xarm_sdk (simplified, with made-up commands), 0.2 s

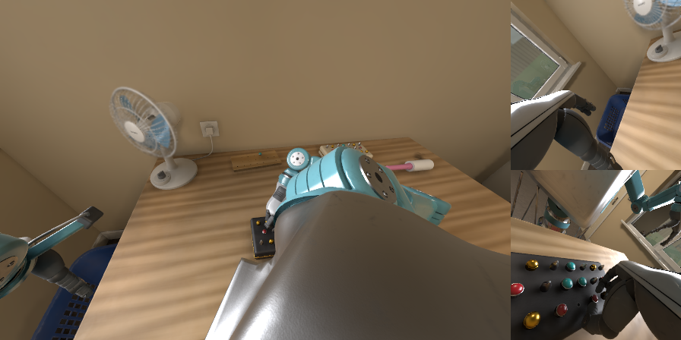R 179 -392 50, 2 5 -100, 36 93 6, 12, tips 17 28 106, 18 66 107, 6 44 67. L 471 -43 225, 0 0 -100, -100 0 0, 96, tips 15 12 123, 21 -106 124, 4 -106 125. Base. Head -68 42. Camera 123 -78 562, 28 -69 -67, -93 -38 0
right.set_servo_cartesian([179.0, -392.4, 49.6, 176.7, -0.2, 159.0])
right.set_gripper_position(103)
right.move_thumb(17.1, 28.1, 105.5)
right.move_index(17.6, 66.0, 107.5)
right.move_middle(6.5, 43.6, 66.7)
left.set_servo_cartesian([470.8, -42.9, 225.3, 179.8, 0.0, -89.9])
left.set_gripper_position(850)
left.move_thumb(15.2, 12.0, 123.1)
left.move_index(21.2, -105.6, 124.2)
left.move_middle(4.1, -106.2, 125.3)
base.move(0.0, 0.0, 0.0)
head.move(-67.8, 41.8)

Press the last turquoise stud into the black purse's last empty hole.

right.set_gripper_position(117)
right.move_thumb(17.1, 26.9, 106.5)
right.move_index(17.3, 67.5, 107.3)
right.move_middle(6.5, 43.6, 72.7)
left.set_servo_cartesian([470.7, -42.6, 225.3, 179.7, 0.0, -89.9])
head.move(-67.6, 41.9)
